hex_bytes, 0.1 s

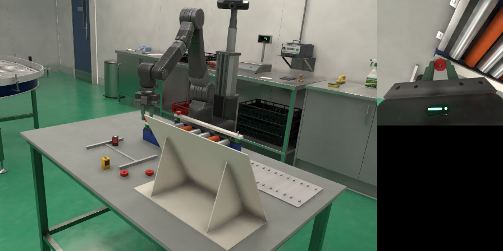R -174 453 1472, 0 100 0, 97 0 -26, 29. Base. Camera 569, 2 31 95, 100 -6 0

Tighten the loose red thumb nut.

8008008008008008009A0800800800
